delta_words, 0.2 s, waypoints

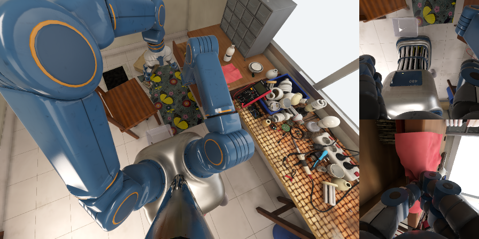R 233 671 572, 87 36 34, 33 -93 14, 0, tips 0 -4 115, 16 9 120, -16 8 119. L -84 426 403, 0 100 0, 93 0 36, 115, tips 0 72 116, 15 -71 117, -15 -71 117. Camera 812, 0 93 36, 100 0 0

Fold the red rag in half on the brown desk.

R right 6 up 13 away 2 tipnear 4 tipleft 11 open 1t500505497i499495498m500497498 L right 0
